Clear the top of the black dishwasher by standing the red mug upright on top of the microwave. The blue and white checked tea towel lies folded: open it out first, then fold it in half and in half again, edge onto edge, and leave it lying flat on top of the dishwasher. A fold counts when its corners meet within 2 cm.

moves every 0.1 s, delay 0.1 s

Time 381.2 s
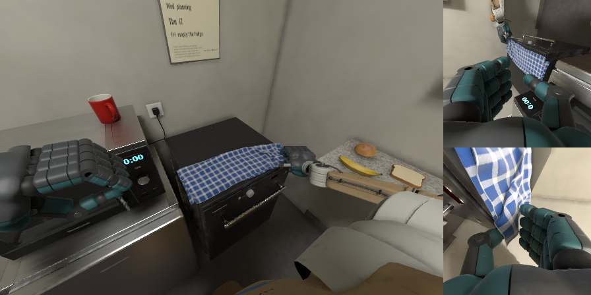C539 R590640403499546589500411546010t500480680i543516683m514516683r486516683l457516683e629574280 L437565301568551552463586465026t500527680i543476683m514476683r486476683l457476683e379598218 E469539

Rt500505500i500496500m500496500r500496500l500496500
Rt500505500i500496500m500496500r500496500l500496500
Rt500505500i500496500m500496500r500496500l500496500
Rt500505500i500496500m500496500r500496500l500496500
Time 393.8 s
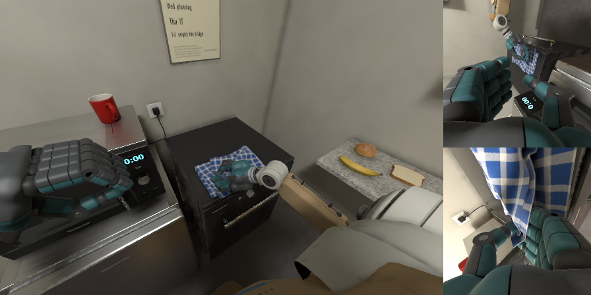C539 R497634363437560549513571431000t500487681i543507684m514507684r486507684l457507684e597614274 L438565301568551552463586465026t500527680i543476683m514476683r486476683l457476683e380598219 E469539

R506506483501501494500
R506505485501501495500
R505504487501501496500
R503501492
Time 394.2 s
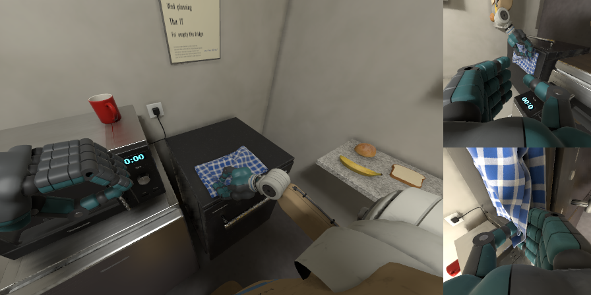C539 R500637356443564552518571432000t500487681i543507684m514507684r486507684l457507684e593618264 L438565301568551552463586465026t500527680i543476683m514476683r486476683l457476683e380598219 E469539

R501499497
hold
hold
hold
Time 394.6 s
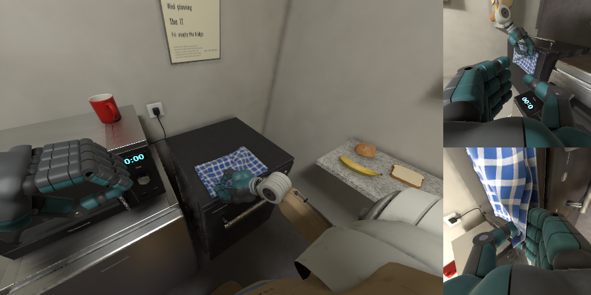C539 R501638354444564553519571433000t500487681i543507684m514507684r486507684l457507684e592619261 L438565301568551552463586465026t500527680i543476683m514476683r486476683l457476683e380598219 E469539

hold
hold
R500499499
hold
hold
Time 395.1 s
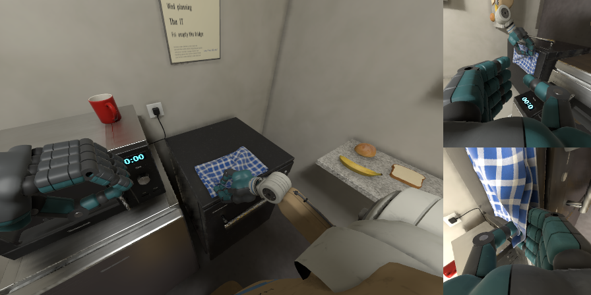C539 R501638354444565552519571432000t500487681i543507684m514507684r486507684l457507684e592619261 L438565301568551553463586465026t500527680i543476683m514476683r486476683l457476683e380598219 E469539

hold
R498493507499502503500
R495486515498504506500
R494480522498506508500
R495477525497507510500
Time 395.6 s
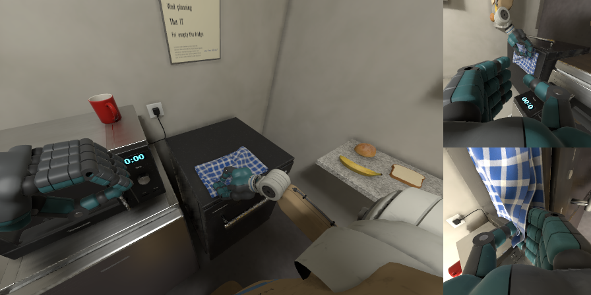C539 R500636358443563553514571431000t500487681i543507684m514507684r486507684l457507684e593618266 L438565301568551553463586465026t500527680i543476683m514476683r486476683l457476683e380598219 E469539

R497474527497508511500
R499473526497508512500
R501473524497509512500
R504474522498511511500
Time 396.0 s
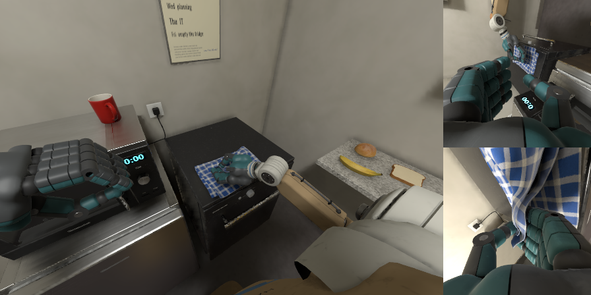C539 R498626369440556556495568427000t500487681i543507684m514507684r486507684l457507684e598612280 L438565301568551553463586465026t500527680i543476683m514476683r486476683l457476683e380598219 E469539

R507475519499513510500
R509475518499515509500
R511475519499517508500
R513475520499517507500
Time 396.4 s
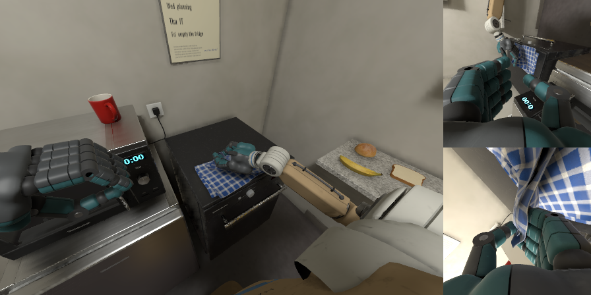C539 R501615378443550565471562427000t500487681i543507684m514507684r486507684l457507684e602606287 L438565300568551553463586465026t500527680i543476683m514476683r486476683l457476683e380598219 E469539

R515475521499517507500
R517476521499517508500
R519476520499517508500
R521477518499517508500
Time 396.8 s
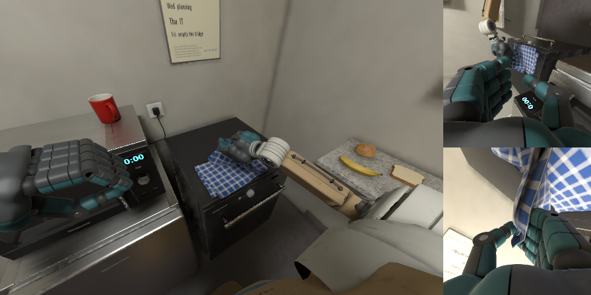C539 R507605388455546576447556436000t500487681i543507684m514507684r486507684l457507684e603602295 L438565301568551553463586465026t500527680i543476683m514476683r486476683l457476683e380598219 E469539

R522478517499517507500
R522480516499517507500
R524481516499516509500
R526481515500515511500
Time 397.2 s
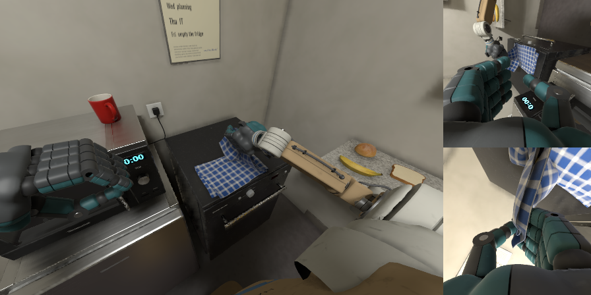C539 R516597396469544585427547450000t500487681i543507684m514507684r486507684l457507684e605595302 L438565300568551553463586465026t500527680i543476683m514476683r486476683l457476683e380598219 E469539

R529480515501515511500
R530481516502515511500
R530481517502514512500
R530482517501514512500
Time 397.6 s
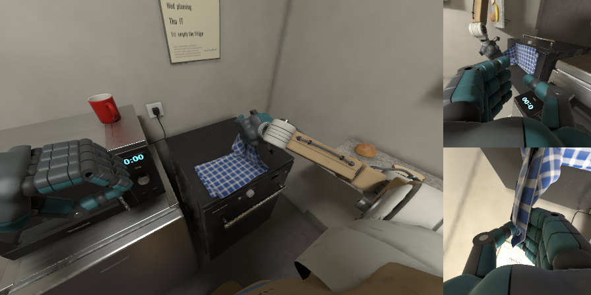C539 R528590404482540590412533467000t500487680i543507684m514507684r486507684l457507684e612583306 L438565300568551553463586465026t500527680i543476683m514476683r486476683l457476683e380598218 E469539

R530483517501514511500
R530485517501514511500
R530487516501514512500
R530490516502514512500
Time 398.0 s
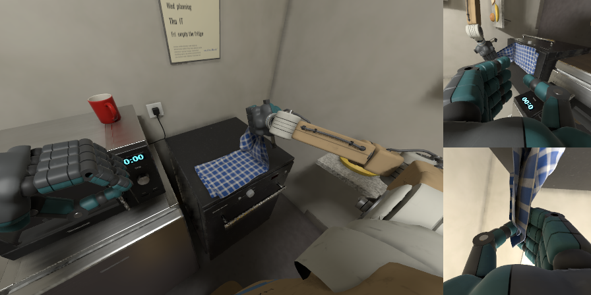C539 R541583412493537593402517487000t500487680i543507684m514507684r486507684l457507684e617569309 L438565300568551552463586465026t500527680i543476683m514476683r486476683l457476683e380598218 E469539

R529494515501513512500
R528498513501512513500
R528503510500511514500
R529507508500511514500
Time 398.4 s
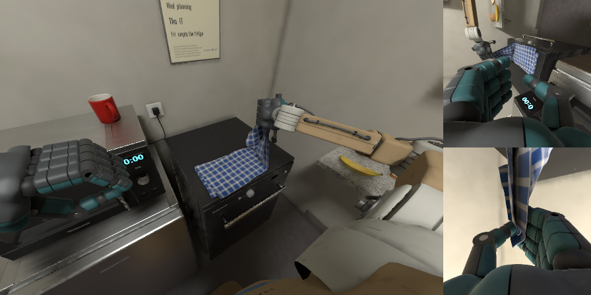C539 R553582420504536593400497506000t500487680i543507684m514507684r486507684l457507684e619562310 L438565300568551552463586465026t500527680i543476683m514476683r486476683l457476683e380598218 E469539

R529511506500510515500
R530515504500510515500
R529517503500510515500
R528517503500510515500
